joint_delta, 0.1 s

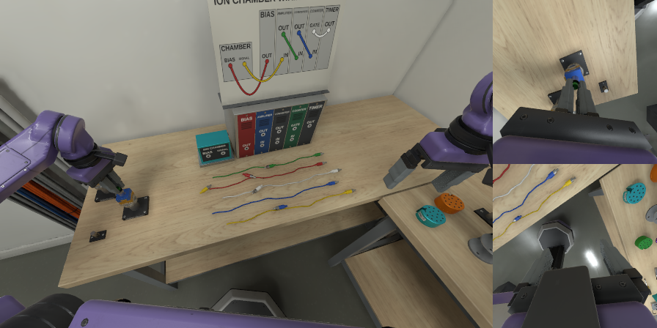R joints 169 75 35 119 -19 -128 84, 383 -341 271, 0 0 -100, 0 -100 0, 94. L joints 128 94 60 119 50 121 -117, 394 416 141, 0 0 -100, -98 20 0, 11. Torso joints 745. Base. Camera 127 6 606, 64 5 -77, 8 -100 0

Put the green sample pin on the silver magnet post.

L497502495502501489505499 B500500500
